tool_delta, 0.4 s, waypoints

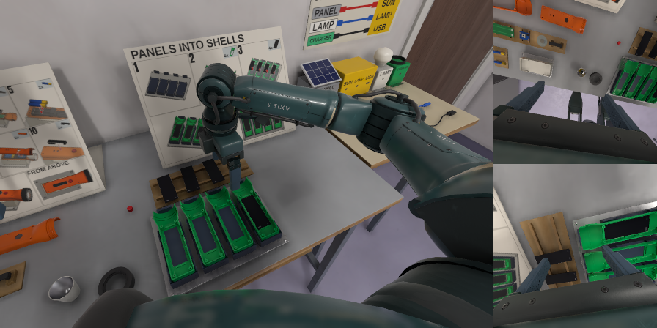R -49 410 382, 0 100 -1, 45 -1 -90, 98. L -344 231 126, 0 100 0, 90 0 44, 110. Base. Head -26 46. Camera 476, 0 72 70, 100 0 0

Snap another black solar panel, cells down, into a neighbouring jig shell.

R488444516501500500501 L500500500 B499500500 E500500
